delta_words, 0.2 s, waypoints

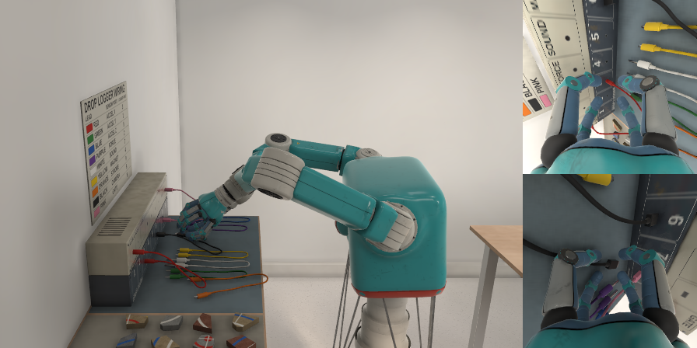R -219 627 1412, -75 66 -2, -49 -53 70, 36, tips 0 -24 122, 26 0 123, 0 25 123, -24 0 122. L -198 534 1239, -77 64 -2, 44 54 72, 35, tips 0 24 123, 24 0 123, 0 -25 123, -24 0 123. Base. Camera 650, 0 29 96, 100 -2 0

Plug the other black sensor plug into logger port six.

R right 1 down 3 tipaway 0 close 3t500501500i493500497m500493498r505500499 L right 0t500500500i500500500m500501500r500500500 B500500500
